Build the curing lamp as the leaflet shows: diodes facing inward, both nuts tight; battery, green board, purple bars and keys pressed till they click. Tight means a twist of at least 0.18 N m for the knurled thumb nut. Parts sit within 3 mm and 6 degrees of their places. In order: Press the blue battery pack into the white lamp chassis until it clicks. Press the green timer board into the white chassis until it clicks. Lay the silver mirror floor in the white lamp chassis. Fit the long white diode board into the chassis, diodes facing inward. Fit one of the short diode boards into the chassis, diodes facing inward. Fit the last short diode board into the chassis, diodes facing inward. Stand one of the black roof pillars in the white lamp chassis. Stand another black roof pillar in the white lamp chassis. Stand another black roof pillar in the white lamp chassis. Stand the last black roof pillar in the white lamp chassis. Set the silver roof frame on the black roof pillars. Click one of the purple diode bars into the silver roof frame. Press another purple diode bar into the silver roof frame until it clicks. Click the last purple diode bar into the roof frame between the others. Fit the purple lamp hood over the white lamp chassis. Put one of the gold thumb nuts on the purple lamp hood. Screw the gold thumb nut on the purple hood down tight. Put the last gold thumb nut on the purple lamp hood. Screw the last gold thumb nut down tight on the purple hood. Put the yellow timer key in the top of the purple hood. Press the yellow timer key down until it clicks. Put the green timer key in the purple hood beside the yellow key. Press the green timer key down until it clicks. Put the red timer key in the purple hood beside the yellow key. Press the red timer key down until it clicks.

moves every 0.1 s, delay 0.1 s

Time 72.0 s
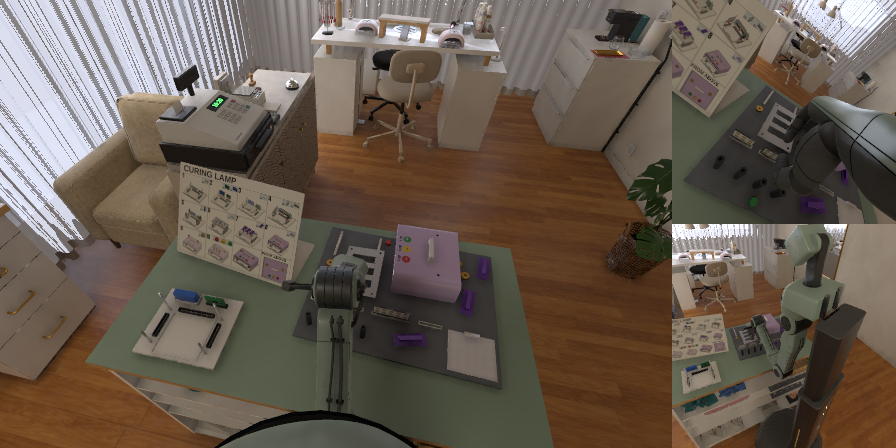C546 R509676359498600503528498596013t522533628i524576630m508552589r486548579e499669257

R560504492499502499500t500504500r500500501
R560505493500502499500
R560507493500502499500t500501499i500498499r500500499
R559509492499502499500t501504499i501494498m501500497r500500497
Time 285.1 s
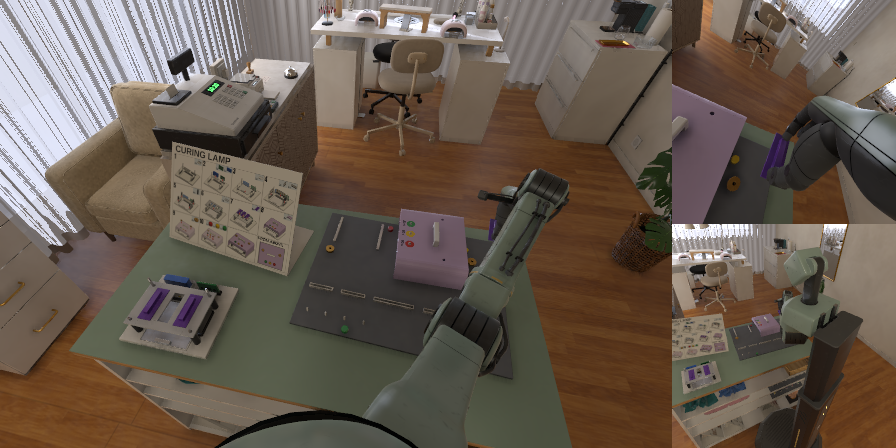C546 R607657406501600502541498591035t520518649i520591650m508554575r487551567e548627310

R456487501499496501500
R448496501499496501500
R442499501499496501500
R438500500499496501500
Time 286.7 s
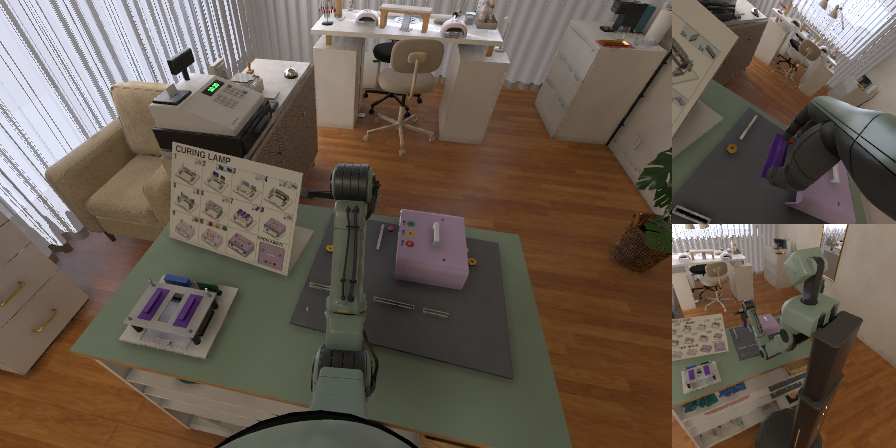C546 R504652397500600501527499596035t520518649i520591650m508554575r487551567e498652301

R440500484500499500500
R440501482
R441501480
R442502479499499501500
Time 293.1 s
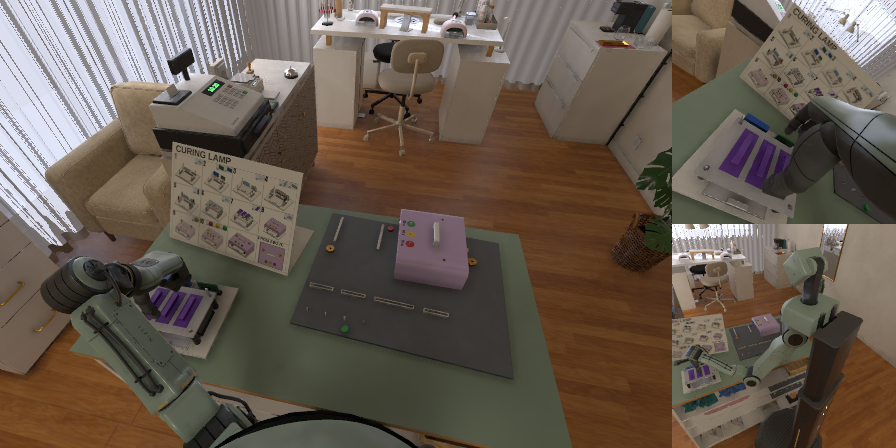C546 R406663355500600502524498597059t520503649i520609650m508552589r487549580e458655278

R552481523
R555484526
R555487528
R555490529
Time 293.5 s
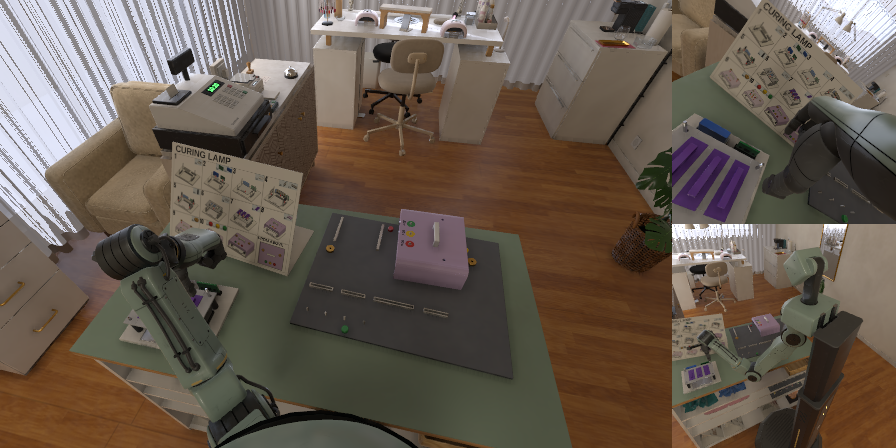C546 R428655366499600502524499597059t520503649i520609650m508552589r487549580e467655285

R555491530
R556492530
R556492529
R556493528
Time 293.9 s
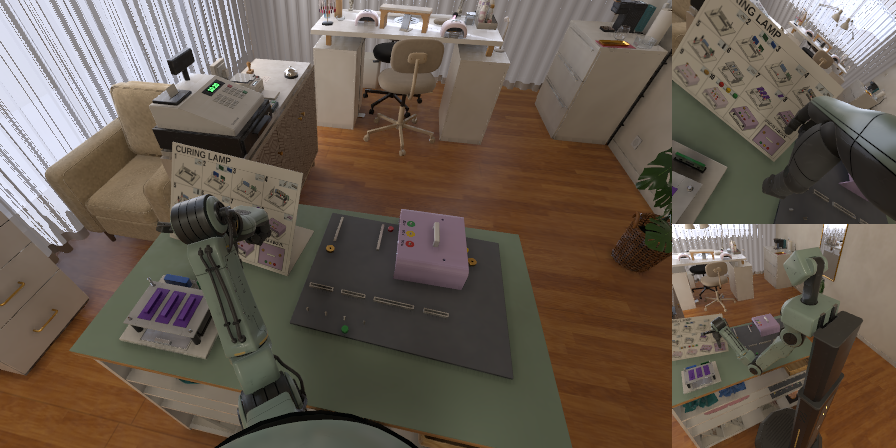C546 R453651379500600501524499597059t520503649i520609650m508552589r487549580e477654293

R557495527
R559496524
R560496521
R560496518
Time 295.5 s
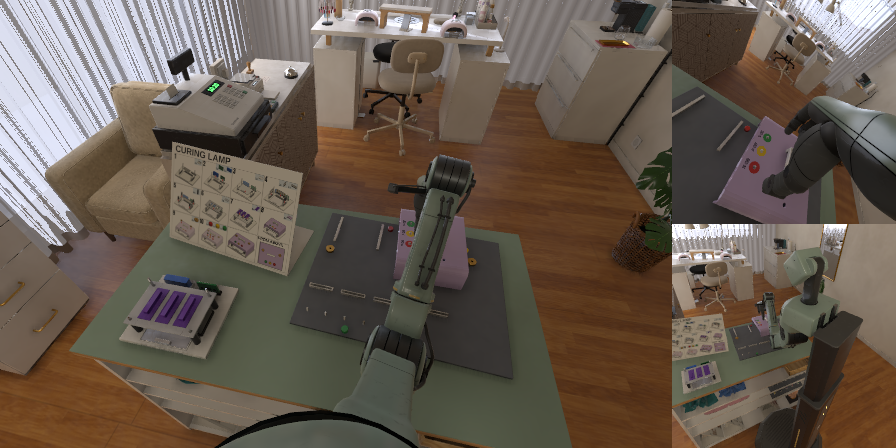C546 R560653404500600501525499597059t520503649i520609650m508552589r487549580e528641307

R527515508
R516515505
R506514502
R500510501
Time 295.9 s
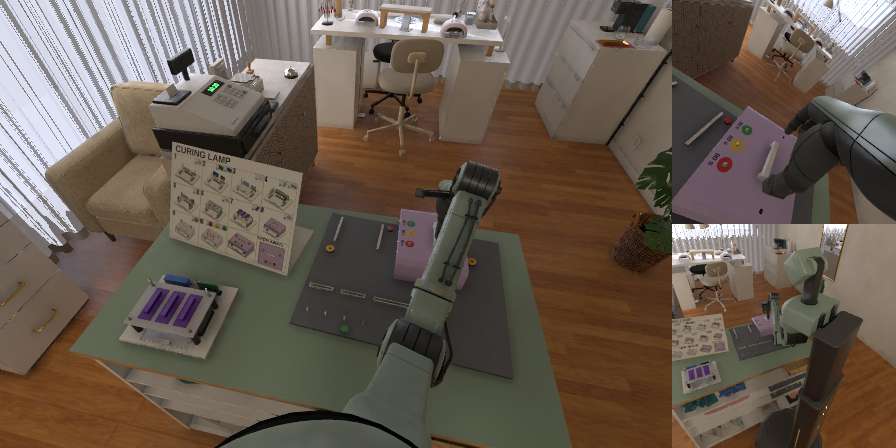C546 R570659406500600501525499597059t520503649i520609650m508552589r487549580e532640307

hold
R499501500
hold
hold
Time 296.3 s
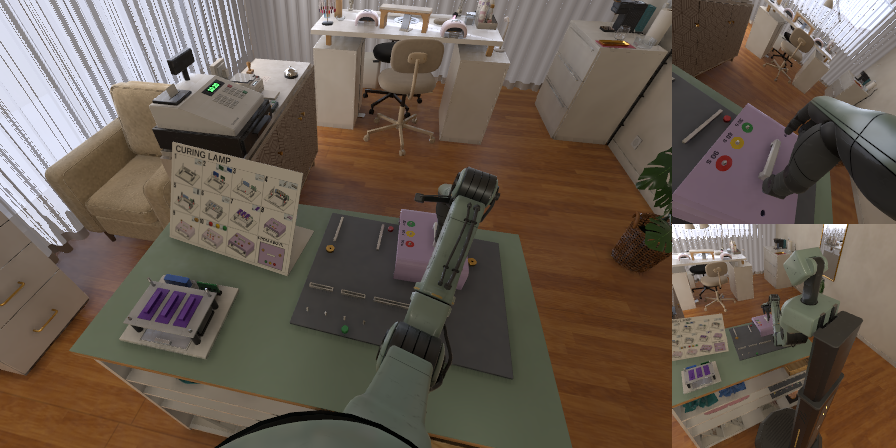C546 R570661406500600501525499597059t520503649i520609650m508552589r487549580e531641306

hold
hold
R500501500e499497499
Re499493497
Re498490496
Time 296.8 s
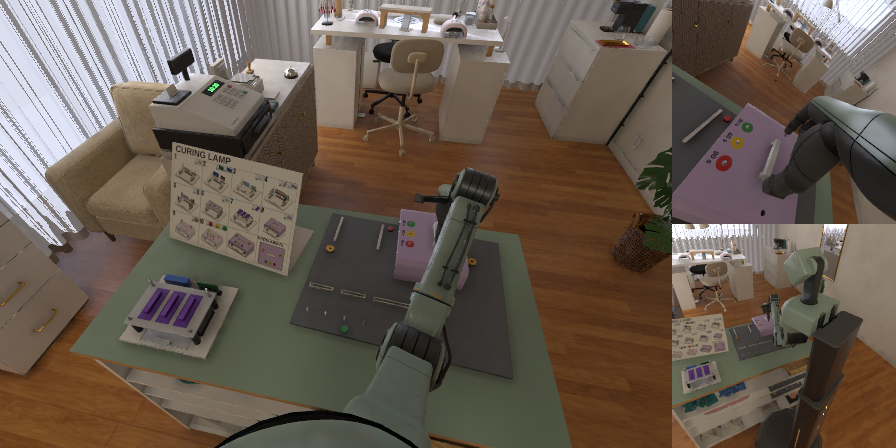C546 R570662407500600501525499597059t520503649i520609650m508552589r487549580e531640306

Re498488496
Re498488496
R499500500e498489496
Re498492497
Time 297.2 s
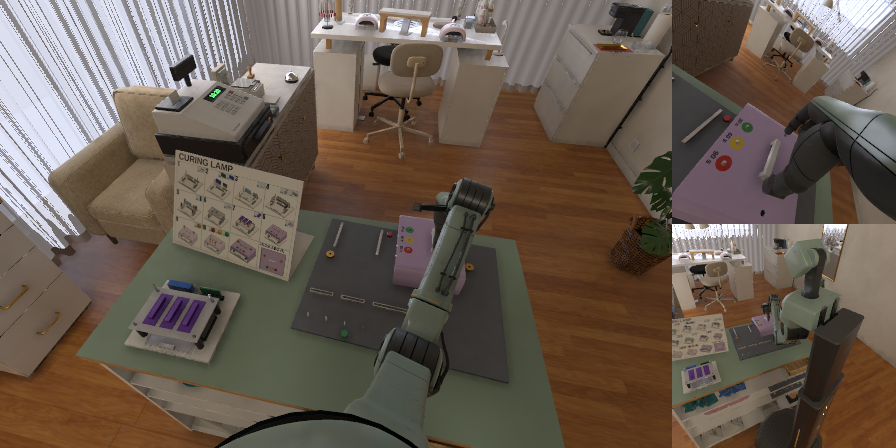C546 R570669407500600501525499597059t520503649i520609650m508552589r487549580e530642304

R500499500
hold
hold
R500499500
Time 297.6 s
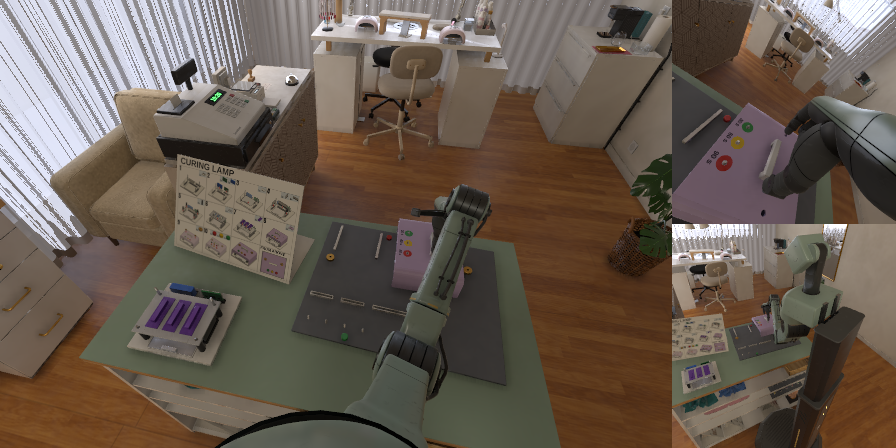C546 R570671407500600501525499597059t520503649i520609650m508552589r487549580e530643304

hold
hold
R499506500
R499512500
R499515499500500501500
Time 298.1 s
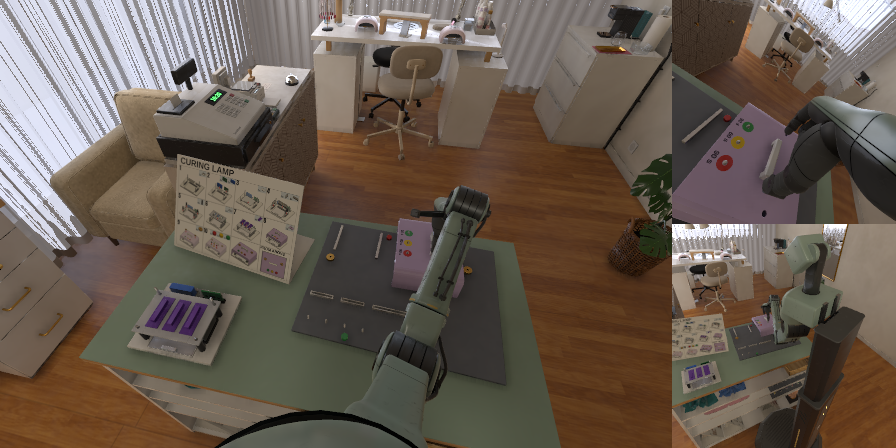C546 R570674407500600501525499597059t520503649i520609650m508552589r487549580e529644303

R500513499
R500510500
R500506500
hold
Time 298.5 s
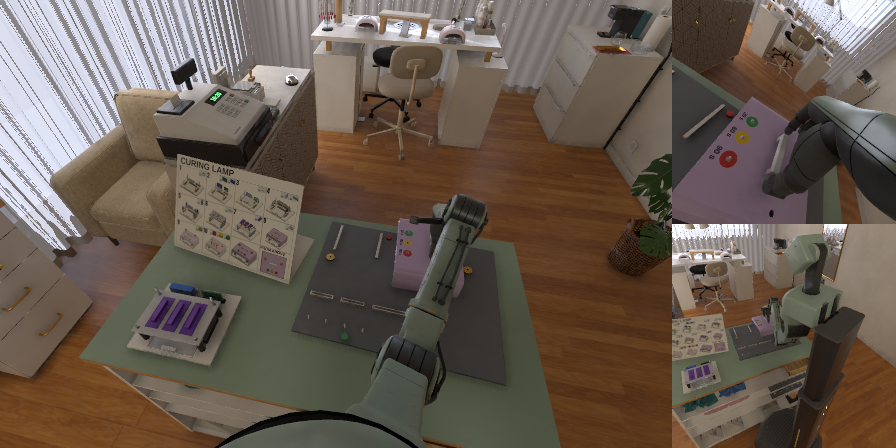C546 R570678406500600501525499597059t520503649i520609650m508552589r487549580e529645302

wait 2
Rt500503500i500498500
Rt500507500i500494500
Rt500510500i500491500
Rt500511500i500490500
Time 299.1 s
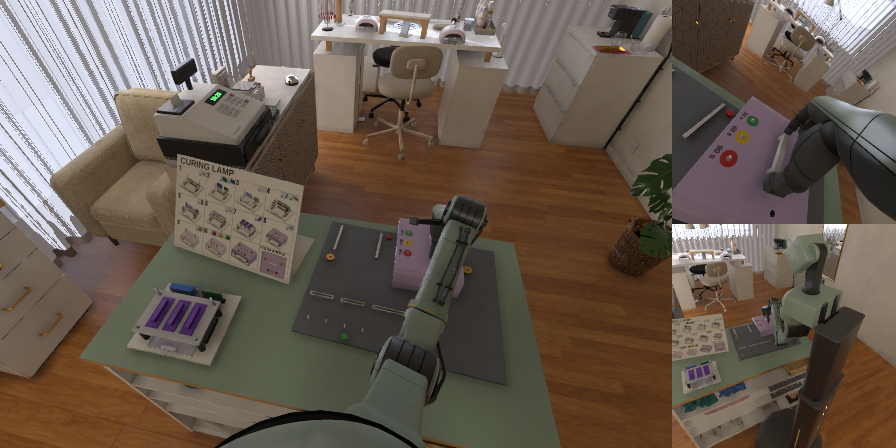C546 R570679406500600501525499597050t520509649i520604650m508552589r487549580e529645302

Rt500510500i500495500
Rt500506500i501493500m500500499r500500499
Rt500515499i501484499m500500496r500500496
Rt501523498i502476498
Rm500500496r500500496
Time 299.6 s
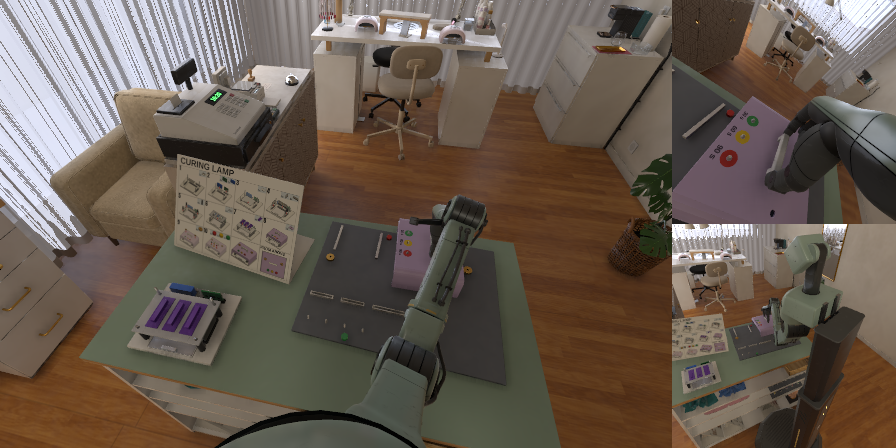C546 R570679406500600501525499597046t520512649i519601650m508552586r487549576e529645302

Rt501526497i502474497m500500496r500500497
Rm500500496r500500497
Rm500500496r500500497
R500499500m500500496r500501497
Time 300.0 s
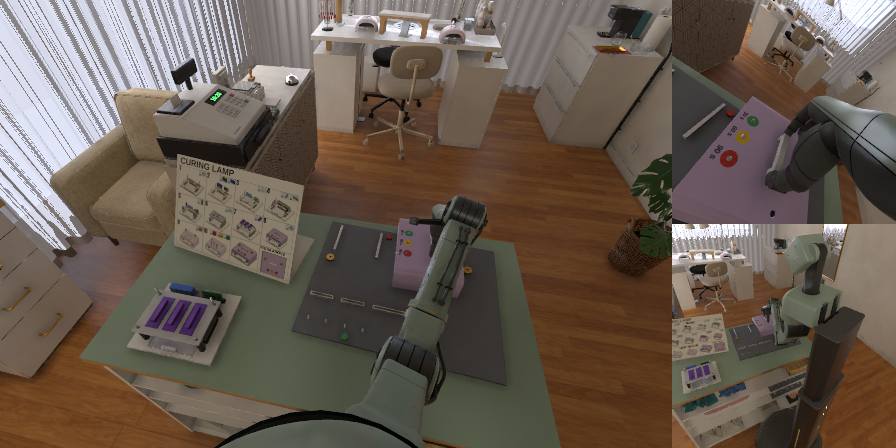C546 R570679406500600501525499597046t519512649i519601650m508552582r487549573e529645302

R500496500
R500493500m500500497r500501497
R500489500m500501497r500501497
R500490500
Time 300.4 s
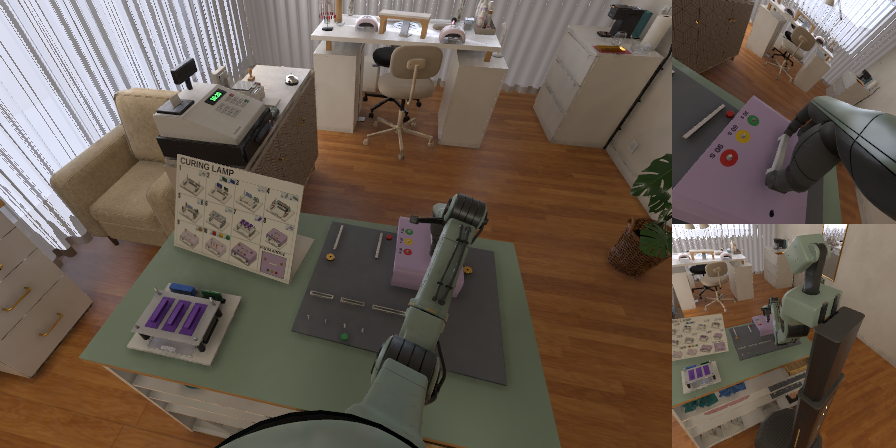C546 R570676406500600501525499597046t519512649i519601650m508553577r487550569e529645302

R500493500
Rm500501499r500501499
hold
hold
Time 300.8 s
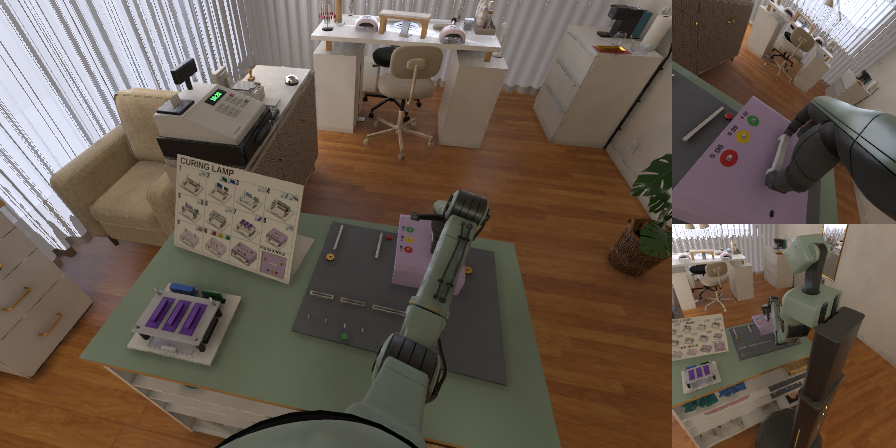C546 R570675406500600501525499597047t519512649i519601650m508554576r487551568e529644303

R499499499e499498499
R499500499e499496498
Re499494498
Re499492498
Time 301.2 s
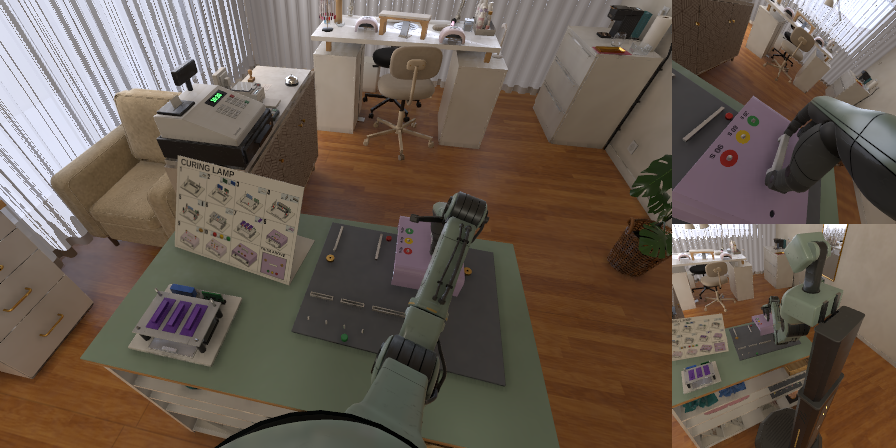C546 R570678406499600501525499597047t519512649i519601650m508554576r487551567e529645302

Re499489498
Re498486497
Re498485497
R500499500e498484497
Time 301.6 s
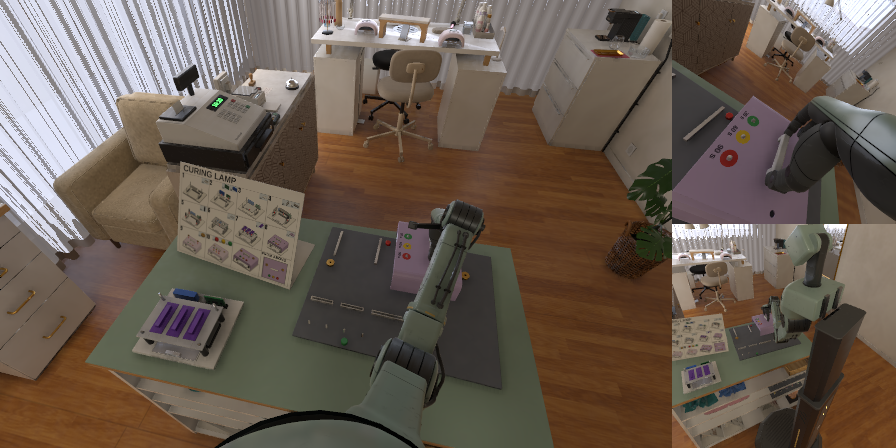C546 R570684406500600501525499597047t519512649i519601650m508554576r487551567e528646301

Re498483497
Re498483497
Re498483497
R500498499e498484498
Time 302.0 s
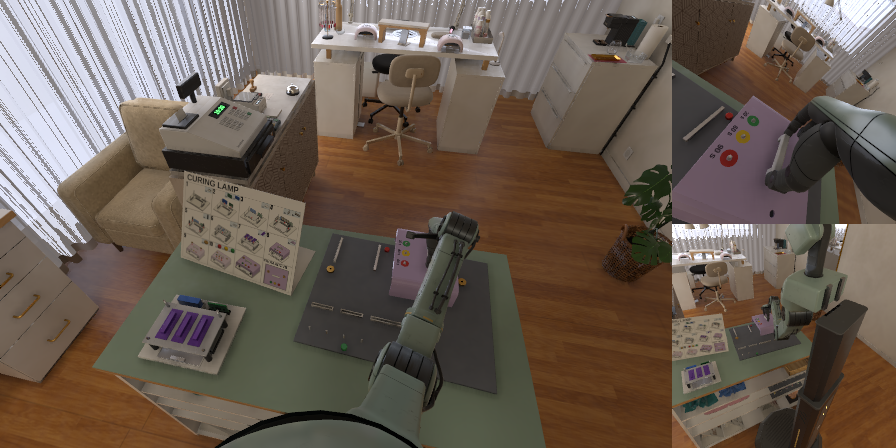C546 R570693406499600501525499597047t519512649i519601650m508554576r487551567e528647300

Re499486498
Re499488499
R500498500e499491499
Re499494500
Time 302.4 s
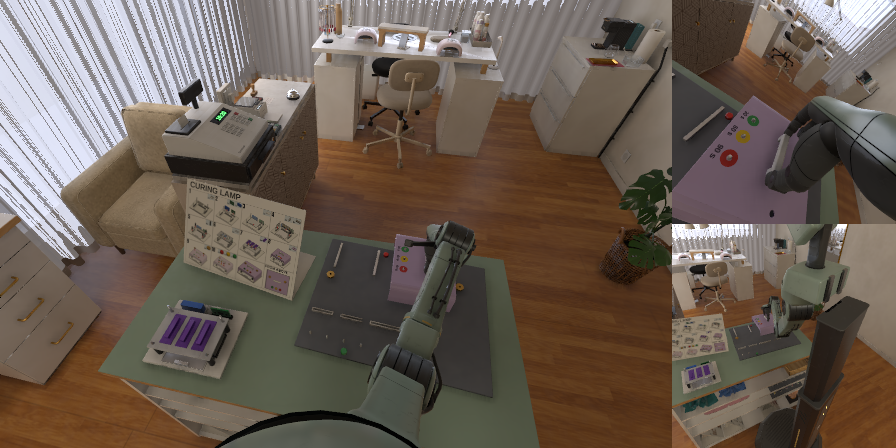C546 R570699406499600501525499597047t519512649i519601650m508554576r487551567e528648299

hold
hold
hold
hold
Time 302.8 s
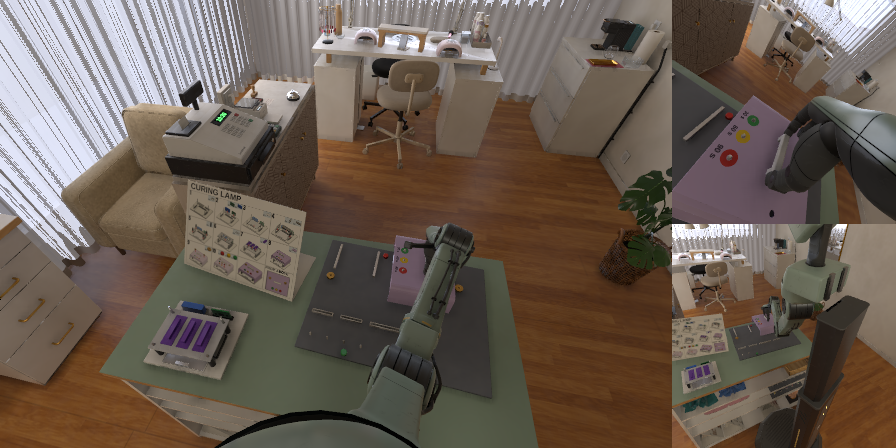C546 R570700406500600501525499597047t519512649i519601650m508554576r487551567e527648299

R499491499
R497485498
R490480494
R482478488
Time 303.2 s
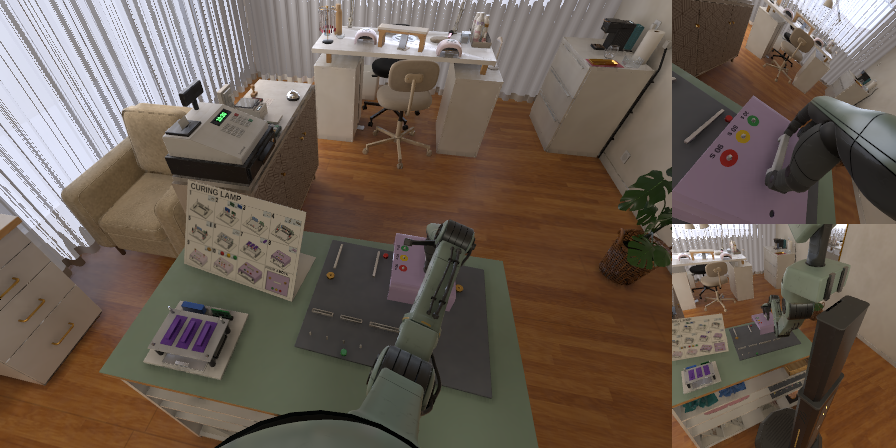C546 R568695405500600502525499597047t519512649i519601650m508554576r487551567e526649298

R471477480
R462478475499498500500
R455481471499497500500
R451482469499496500500
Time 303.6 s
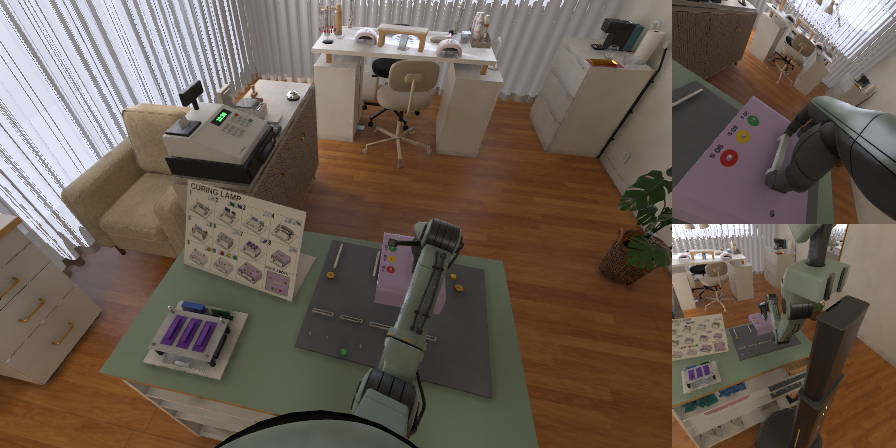C546 R553685395500600502523498597047t519512649i519601650m508554576r487551567e518657289

R449485468499495500500
R448487469499494501500
R447490470499493501500
R447491471499492501500
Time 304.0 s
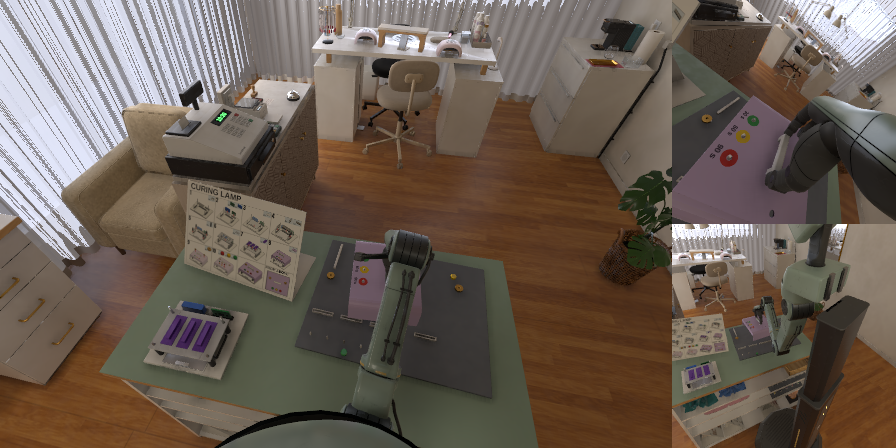C546 R530680381501600503515497599047t519512649i519601650m508554576r487551567e508663277

R446492473498491501500
R446492475498490501500
R446493477499489501500
R446494479499488501500
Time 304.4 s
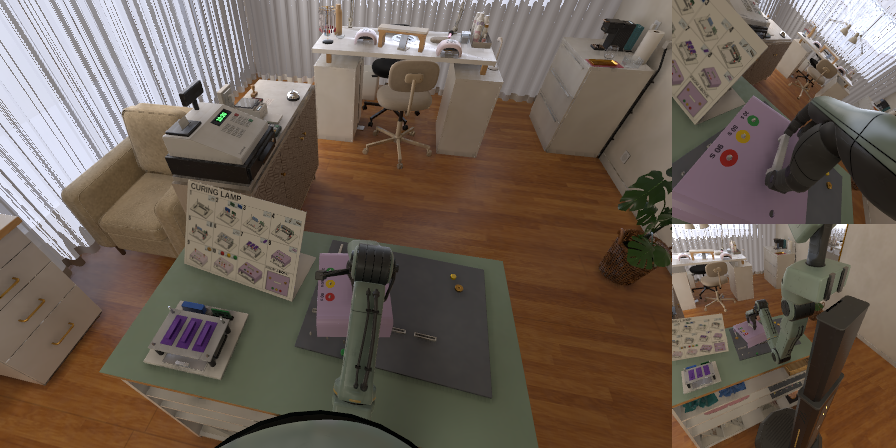C546 R507677370501600502500498600047t519512649i519601650m508554576r487551567e501667267

R445495481499487500500
R445495483499486500500
R445496485499484501500
R446496488499484501500
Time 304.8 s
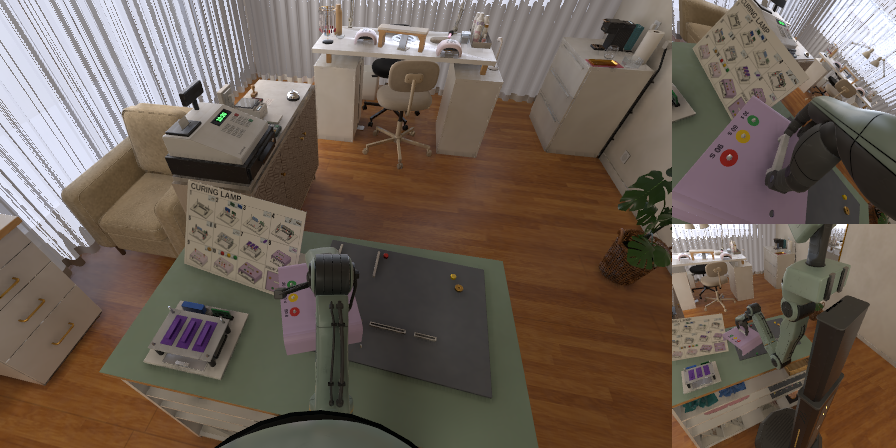C546 R483675363501600501479499598047t519512649i519601650m508554576r487551567e497668263

R446497490499483501500
R446497492500483501500
R447497493500482501500
R447497495500481501500
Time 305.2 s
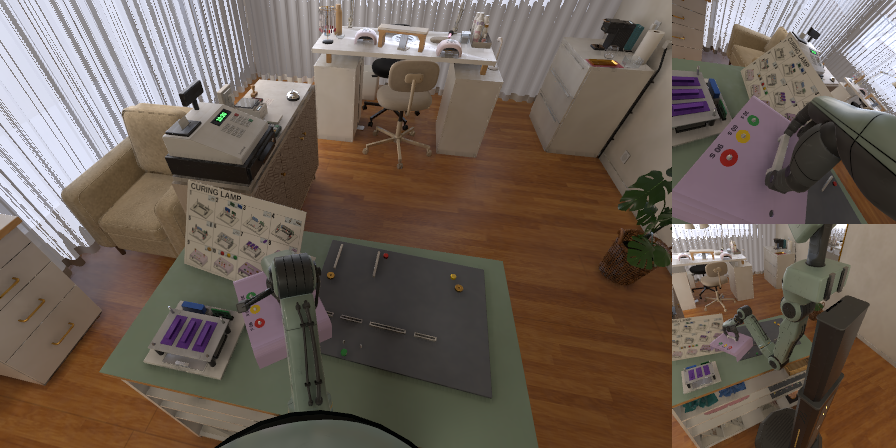C546 R457674358501600501452499588047t519512649i519601650m508554576r487551567e493667265

R447498496500481501500
R448499498500481501500
R448499499500480501500
R448499500500479501500
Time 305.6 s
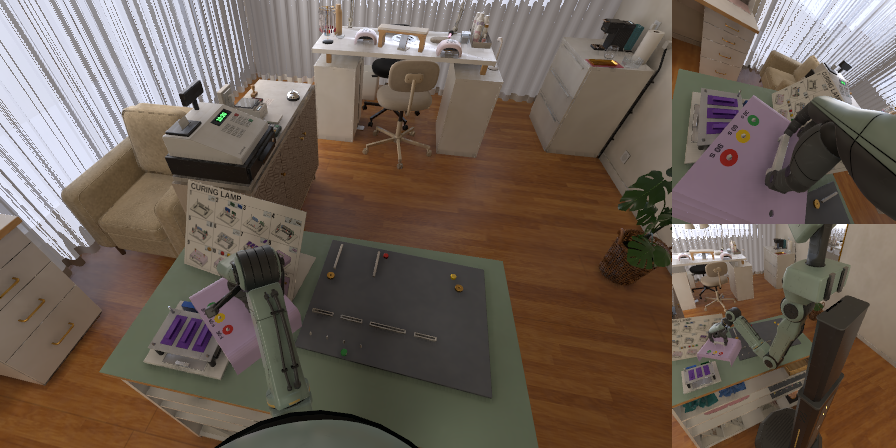C546 R437674357501600501431500573047t519512649i519601650m508554576r487551567e487665272

R449500500500479501500
R450500501500479501500
R452500502500479501500
R455501502500480501500
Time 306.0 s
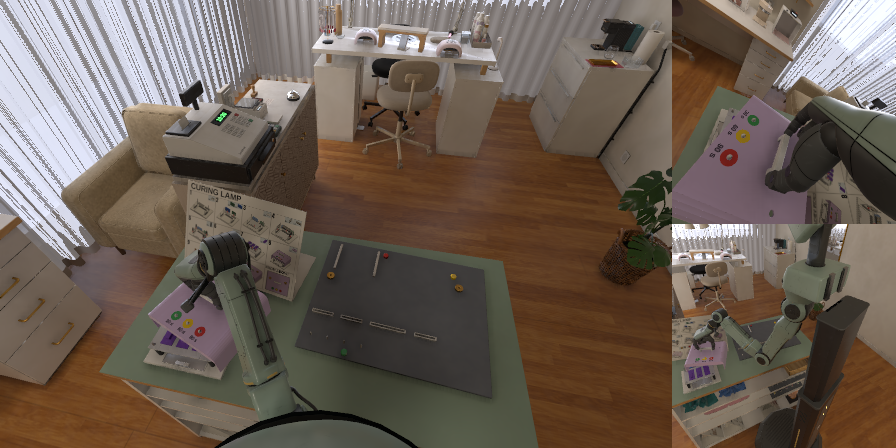C546 R415674357501600501412500548047t519512649i519601650m508554576r487551567e478660281

R461502501500482501500
R468503501500485501500
R478508501500489501500
R487514501501494501500
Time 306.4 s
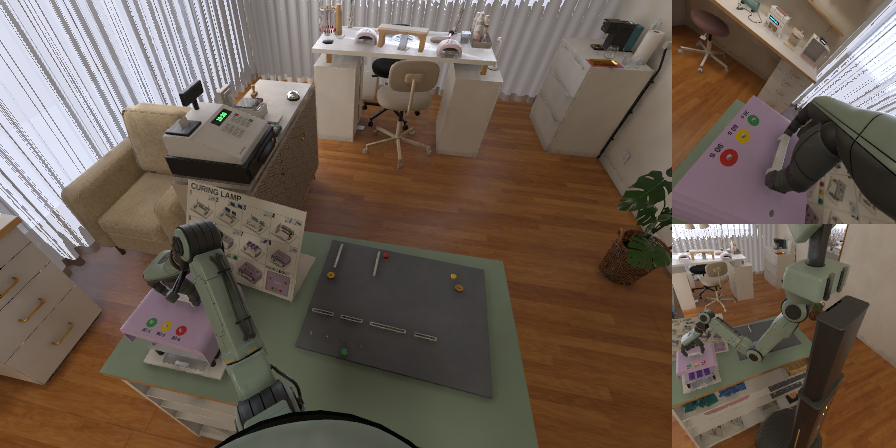C546 R401677358500600501404500526047t519512649i519601650m508554576r487551567e472656287

R495524500501497501500
R499532499
R501533500
R500527500
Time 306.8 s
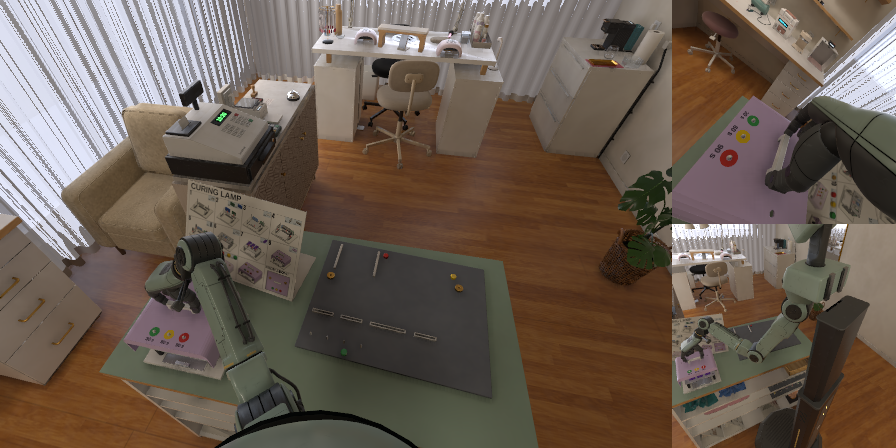C546 R400690358500600501403500524047t519512649i519601650m508554576r487551567e473657285

R500519500
R500512499t500526496i504474497
R501505499
R501501499
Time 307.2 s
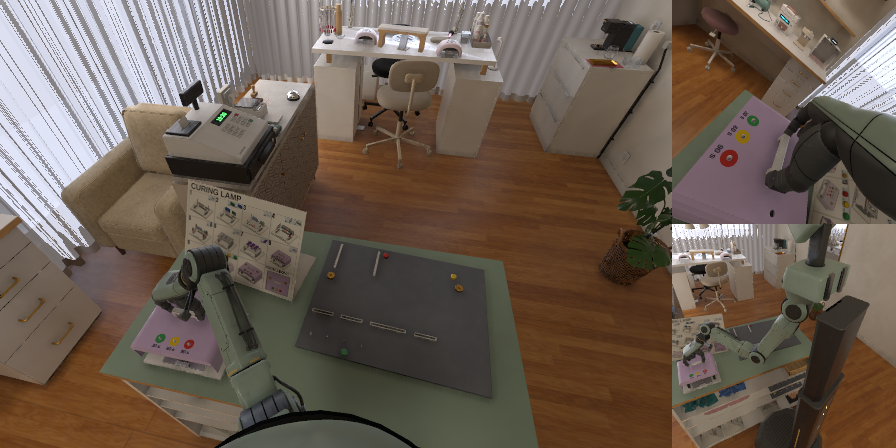C546 R400696358500600501403499524046t519512649i520601650m508554576r487551567e474658283

R500499500
hold
hold
Rt503525497
